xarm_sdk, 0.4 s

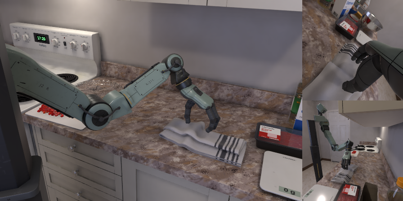R 194 -685 988, 0 0 -100, -70 -71 0, 78, tips 19 8 149, 27 105 150, 5 105 150, -16 101 146. Camera -611 -225 1518, 86 -27 -43, -30 -96 1
arm.set_servo_cartesian([194.2, -684.7, 988.0, 179.8, 0.1, -44.5])
arm.set_gripper_position(572)
arm.move_thumb(19.3, 8.4, 148.6)
arm.move_index(27.2, 105.1, 149.7)
arm.move_middle(5.0, 105.0, 149.6)
arm.move_ring(-16.1, 101.2, 145.7)

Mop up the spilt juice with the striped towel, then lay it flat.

arm.set_servo_cartesian([126.4, -739.1, 986.5, 180.2, -0.1, -43.1])
arm.set_gripper_position(493)
arm.move_thumb(19.2, 13.0, 148.6)
arm.move_index(27.2, 98.1, 149.9)
arm.move_middle(5.0, 97.8, 149.6)
arm.move_ring(-16.1, 100.2, 145.7)
